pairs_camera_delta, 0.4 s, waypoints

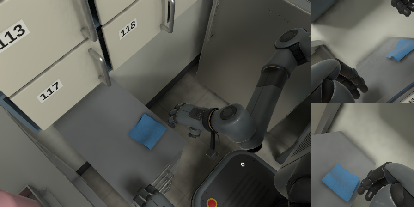R 86 78 842, -6 40 92, -83 -53 18, 44, tips 17 16 123, 26 77 125, 6 77 125, -15 77 121. L -8 285 806, -29 16 94, 66 75 7, 36, tips 17 -20 124, 26 -73 125, 6 -73 124, -15 -73 121. Camera 1516, -1 -44 -90

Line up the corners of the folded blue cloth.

R: position x=+6 y=+3 z=-2 rotation rx=+0.1 ry=-0.1 rz=-0.2 thumb thumb_x=+0 thumb_y=+0 thumb_z=+0 index index_x=+0 index_y=+0 index_z=+0 middle middle_x=+0 middle_y=+0 middle_z=-1 ring ring_x=+0 ring_y=+0 ring_z=+0 | L: position x=-1 y=+0 z=+0 grip=-1 thumb thumb_x=+0 thumb_y=+0 thumb_z=+0 index index_x=+0 index_y=+0 index_z=+0 ring ring_x=+0 ring_y=+1 ring_z=+0
